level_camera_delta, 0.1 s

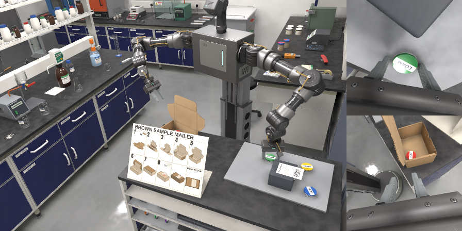R -171 917 1646, 48 71 -52, -73 0 -68, 36. L 434 1079 1192, 3 98 21, -99 0 13, 68. Base. Camera 1995, -5 54 84, 100 9 0

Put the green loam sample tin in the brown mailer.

R500500500 L500500500500500500498 B500500500
